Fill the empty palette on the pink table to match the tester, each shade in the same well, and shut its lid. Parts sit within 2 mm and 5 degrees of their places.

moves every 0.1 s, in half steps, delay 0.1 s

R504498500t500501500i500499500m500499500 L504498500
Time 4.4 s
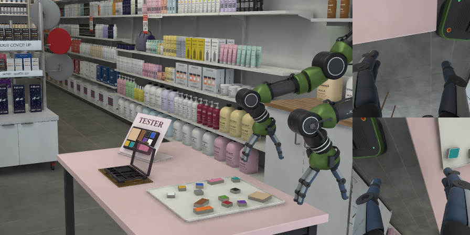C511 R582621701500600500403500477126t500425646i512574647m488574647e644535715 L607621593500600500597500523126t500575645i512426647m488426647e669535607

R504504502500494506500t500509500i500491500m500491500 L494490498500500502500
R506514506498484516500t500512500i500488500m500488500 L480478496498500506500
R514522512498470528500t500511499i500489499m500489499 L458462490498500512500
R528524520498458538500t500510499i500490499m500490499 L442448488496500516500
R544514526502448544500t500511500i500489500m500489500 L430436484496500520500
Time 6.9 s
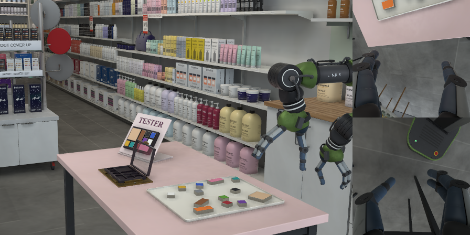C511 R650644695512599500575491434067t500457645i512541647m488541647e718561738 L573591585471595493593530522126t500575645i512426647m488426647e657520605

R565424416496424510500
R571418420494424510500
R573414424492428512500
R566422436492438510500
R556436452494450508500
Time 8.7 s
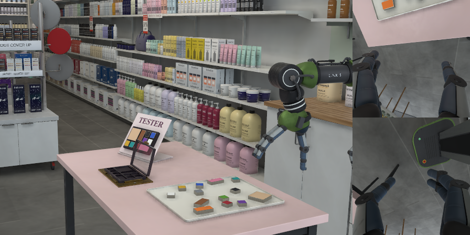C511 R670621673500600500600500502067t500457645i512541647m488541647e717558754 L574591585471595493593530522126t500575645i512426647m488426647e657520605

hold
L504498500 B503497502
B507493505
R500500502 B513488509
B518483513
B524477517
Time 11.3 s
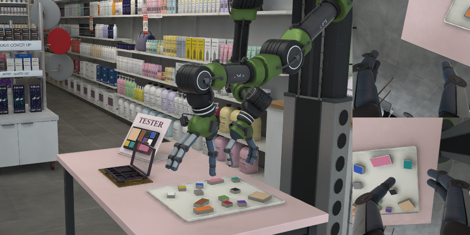C511 R556621683500600500588500547067t500457645i512541647m488541647e562558777 L510591561477595481573530561126t500575645i512426647m488426647e576521617

B531471521
B526475518
B521480515
B515485511
B510490507
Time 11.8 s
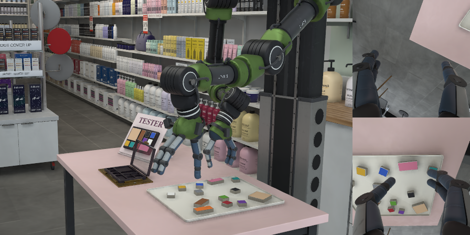C511 R538621680500600500585500553067t500457645i512541647m488541647e537558774 L501591555479595479569530566126t500575645i512426647m488426647e563521615

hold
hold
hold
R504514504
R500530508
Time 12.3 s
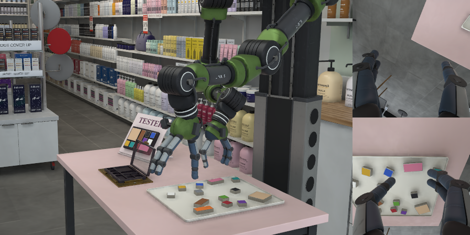C511 R535621679500600500584500554067t500457645i512541647m488541647e533558773 L500591554479595479568530567126t500575645i512426647m488426647e561521615

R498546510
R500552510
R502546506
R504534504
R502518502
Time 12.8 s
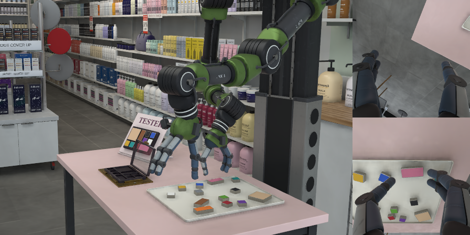C511 R535629681500600500584500554067t500457645i512541647m488541647e533558773 L500591554479595479568530567126t500575645i512426647m488426647e561521614

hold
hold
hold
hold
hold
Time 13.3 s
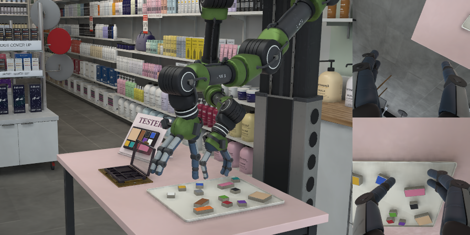C511 R535632681500600500584500554067t500457645i512541647m488541647e533558773 L500591554479595479568530567126t500575645i512426647m488426647e561521614

R508486494
R516476484500498500500
R528474466500496500500
R538484452500494500500
R542500446
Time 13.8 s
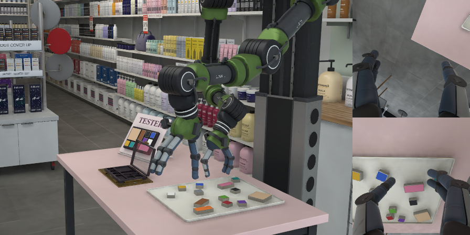C511 R537629678500600500584500555067t500457645i512541647m488541647e533559771 L500591554479595479568530567126t500575645i512426647m488426647e561521614

R540512452500496500500
R528518466
R516520482500498500500
R508514494
hold
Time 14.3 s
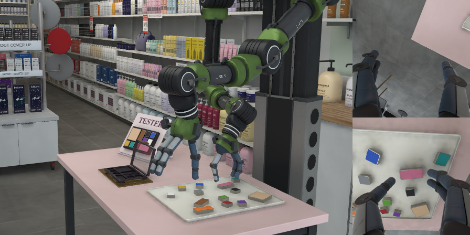C511 R544631669500600500582500557067t500457645i512541647m488541647e534561761 L500591553479595479568530567126t500575645i512426647m488426647e561521614

hold
hold
hold
R500508502
R500514502500498500500
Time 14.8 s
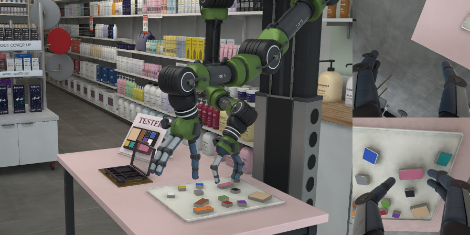C511 R545632669500600500582500557067t500457645i512541647m488541647e534561760 L500591554479595479568530567126t500575645i512426647m488426647e561521614

R500520504
R500520502
R500516502498498500500
R502512502
R502508502
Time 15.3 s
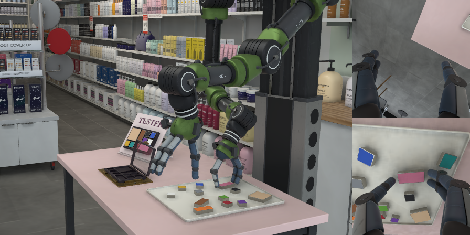C511 R544636669500600500581500558067t500457645i512541647m488541647e534561760 L500591554479595479568530567126t500575645i512426647m488426647e561521614

hold
R500502502
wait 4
R500500502
hold
hold
Rt500508500i500492500m500492500
Rt500502500i500498500m500498500
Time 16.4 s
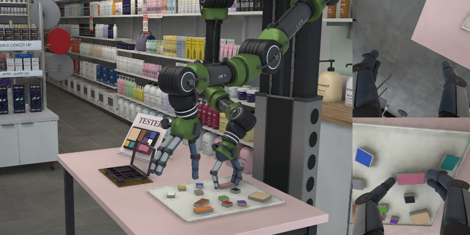C511 R544637669500600500581500559067t500457645i512541647m488541647e534561760 L500591554479595479568530567126t500575645i512426647m488426647e561521614

Rt500506500i500495500m500495500
Rt500505500i500495500m500495500
hold
Rt500502500i500499500m500499500
Rt500506499i500496499m500496499
Rt500511498i500493499m500493499
R500488502t500512498i500491499m500491499
R498470502t500512498i500491499m500491499
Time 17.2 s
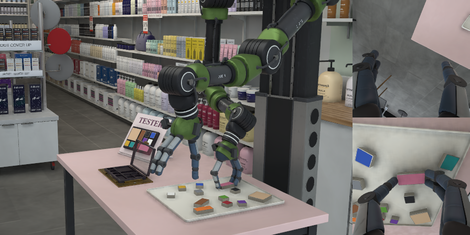C511 R544637669500600500581500559055t500464645i512536647m488536647e534561760 L500591554479595479568530567126t500575645i512426647m488426647e561521614

R484450504500508500500i500490499
R460438506500522500500
R426444506500540500500
R394464507500554500500
R370484509502564500500
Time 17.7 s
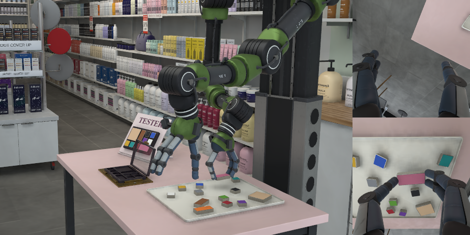C511 R539628670500600499586500550054t500464645i512536647m488536647e535561762 L500591554479595479568530567126t500575645i512426647m488426647e561521614

R360494511502570500500
R356498511502572502500
R358498513500572502500
R358498513500572504500
R358496513500570502500
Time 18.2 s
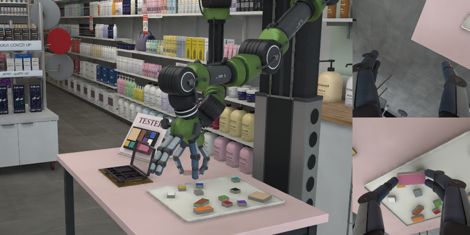C511 R510626671501600500600499504054t500464645i512536647m488535647e540561757 L500591554479595479568530567126t500575645i512426647m488426647e561521614

R358496513502570502500
R356492515502570502500
R358492521502572504500
R360494529502572504500
R364498535500572502500
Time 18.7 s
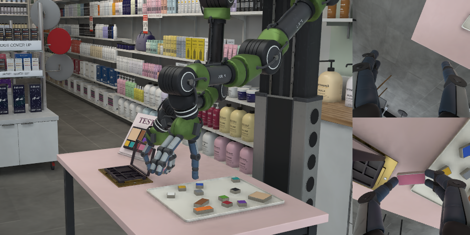C511 R481625674501600500589499455054t500464645i512536647m488535647e536562743 L500591554479595479568530567126t500575645i512426647m488426647e561521614

R368502543500570502500
R380506543500564502500
R398510541502554502500
R422514531502542502500
R448518524502528502500
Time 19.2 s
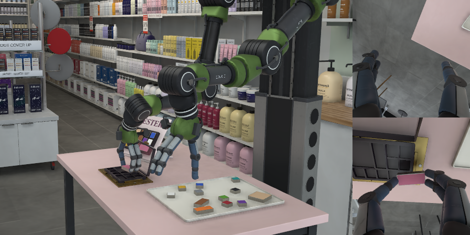C511 R454626682501600499558499418054t500464645i512536647m488535647e523559731 L500591554479595479568530567126t500575645i512426647m488426647e561521615

R472518514
hold
hold
hold
hold
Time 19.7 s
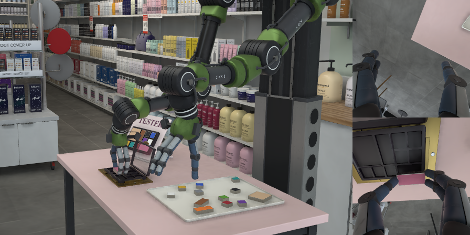C511 R447629685500600500547500412054t500464645i512536647m488535647e517557728 L500591554479595479568530567126t500575645i512426647m488426647e561521615

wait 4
R502498500
hold
hold
R506504504500502500500
R510510510500504500500
R512516512
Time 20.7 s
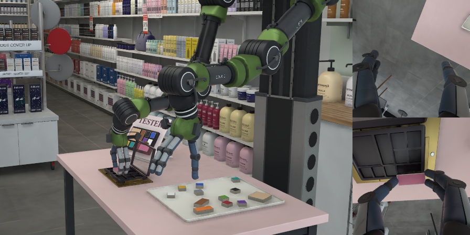C511 R447629685500600500547500412054t500464645i512536647m488535647e517557728 L500591554479595479568530567126t500575645i512426647m488426647e561521615

R512514512500504500500
R508512508
hold
R502504502
hold
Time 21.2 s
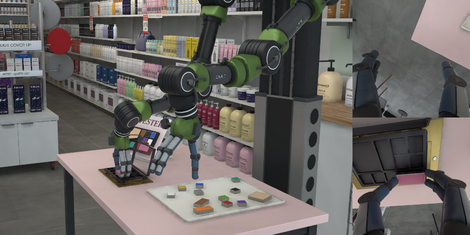C511 R449632686500600500545500411054t500464645i512536647m488535647e518558729 L500591554479595479568530567126t500575645i512426647m488426647e561521615

hold
hold
R502502502
R504506502
R504508502
R502506502
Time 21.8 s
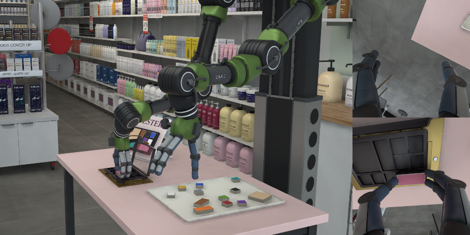C511 R449633686500600500545500411054t500464645i512536647m488535647e518558729 L500591554479595479568530567126t500575645i512426647m488426647e561521615

R502504500
R502504500
hold
R502500502
hold
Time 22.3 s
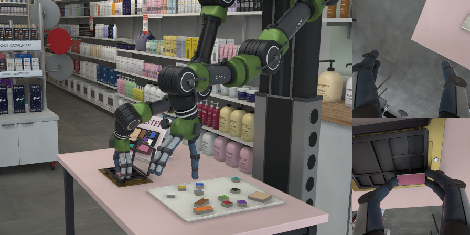C511 R449634686500600500545500411054t500464645i512536647m488535647e518558728 L500591554479595479568530567126t500575645i512426647m488426647e561521615

hold
Rt500506499i500495499m500495499
Rt500499500i500499500m500499500
Rt500498500i500502500m500502500
Rt500498500i500503500m500503500
Rt500497500i500504500m500504500
Rt500495500i500505500m500505500
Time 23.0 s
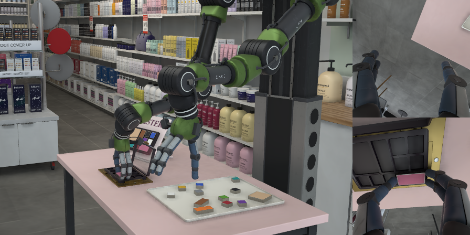C511 R449634686500600500545500411059t500461645i512538647m488538647e518558728 L500591554479595479568530567126t500575645i512426647m488426647e561521615

Rt500496500
Ri500502500m500502500
R504490498
R508474494500504500500
R522462480500514500500
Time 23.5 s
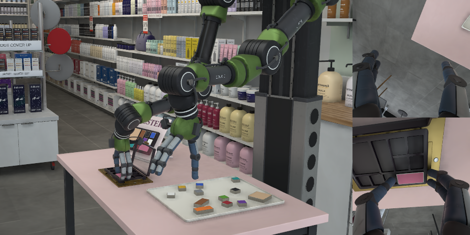C511 R449634686500600500545500411067t500457645i512542647m488541647e518558728 L500591554479595479568530567126t500575645i512426647m488426647e561521615

R540462460498532500500
R562472438492546504500
R579482423480554510500
R591490419468556514500
R595496423458556514500
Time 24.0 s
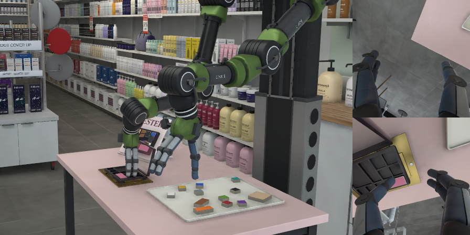C511 R459628675495600494520495402067t500457645i512542647m488541647e520558727 L500591554479595479568530567126t500575645i512426647m488426647e561521615

R596498435456560510500
R594500449458562502500
R596500463460566496500
R596500475464568490500
R596500483470570484500
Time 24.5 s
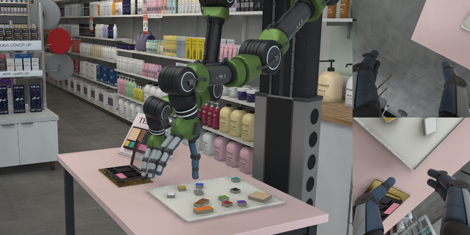C511 R479627662482594471478467408067t500457645i512542647m488541647e530561734 L500591554479595479568530567126t500575645i512426647m488426647e561521615

R594500485476570480500
R594500483482570474500
R594500481490570470500
R594500479500568466500
R598500477510566464500
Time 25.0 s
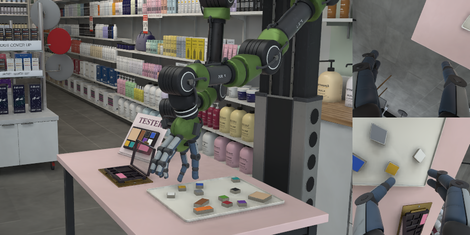C511 R498627658480593468432464437067t500457645i512542647m488541647e536562742 L500591554479595479568530567126t500575645i512426647m488426647e561521614

R602498475520562462500
R610498471530558462500
R616498469534556466500
R624500467532556472500
R628498469522562482500
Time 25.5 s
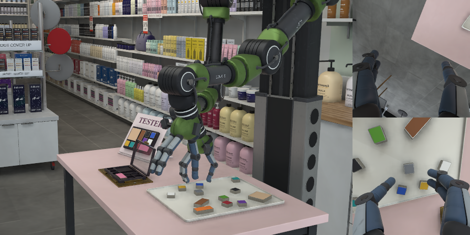C511 R520628653494599492405492470067t500457645i512542647m488541647e534561735 L500591554479595479568530567126t500575645i512426647m488426647e561521614

R628498469512568488500
R628498473504574494500
R628498473500576496500
R626498473498576498500
R624500471496576498500
